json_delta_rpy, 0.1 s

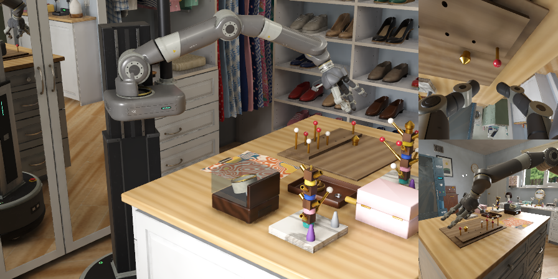R 271 832 140, 47 35 -81, -63 77 -3, 28, tips 0 -27 176, 30 124 157, 0 24 178, -30 125 157. Base. Camera 2210 -429 823, -89 30 -34, 33 95 -2

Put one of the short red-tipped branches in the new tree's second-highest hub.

{"arm": {"position": {"x": -1.2, "y": 4.6, "z": -9.8}, "rotation": {"roll": 0.8, "pitch": -0.5, "yaw": 0.0}, "grip": 0.19}}
